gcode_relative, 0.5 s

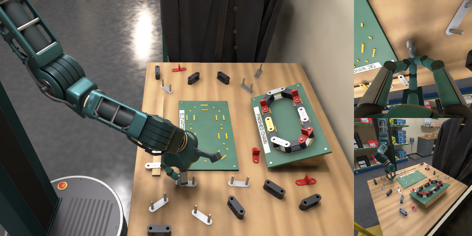R 529 -134 30, 0 0 -100, -67 -74 0, 0, tips 0 -5 152, 9 5 152, -8 5 152. Base. Camera 561 -631 752, -6 71 -70, 100 8 1

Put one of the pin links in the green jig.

G91 G1 X0.1 Y-0.3 Z5.1 A0.0 B0.0 C0.0 S10.9
M100 (thumb) 0.0 -1.0 0.2
